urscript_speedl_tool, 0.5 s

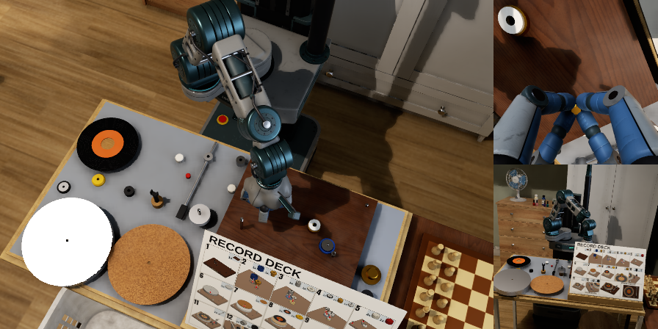R 62 1180 482, -1 100 1, -99 -1 16, 9, tips 0 -14 156, 14 0 156, 0 15 156, -14 0 156. Base. Camera 2053, 1 89 45, 100 -1 0

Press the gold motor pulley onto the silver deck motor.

speedl(in_tool([0.082, -0.220, -0.023, 0.00, 0.00, 0.08]), a=5)
rq_move(255)
set_thumb([0.000, 0.000, 0.000])
set_index([0.000, 0.000, 0.000])
set_middle([0.000, 0.000, 0.000])
set_ring([0.000, 0.000, 0.000])
set_base([0.000, 0.000, 0.000])
